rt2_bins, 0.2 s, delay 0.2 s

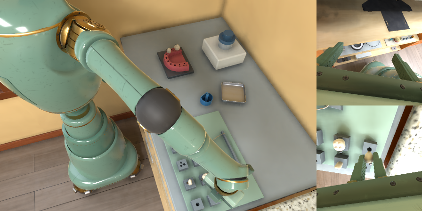R 40 -735 965, 0 0 -100, -13 -99 0, 18. L 267 32 804, 32 -69 -65, -86 -50 11, 110. Base. Camera -229 -713 1787, 42 36 -83, 64 -77 -1

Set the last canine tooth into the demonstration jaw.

0 128 129 133 128 128 128 255 128 128 128 128 128 128 0 128 128 128
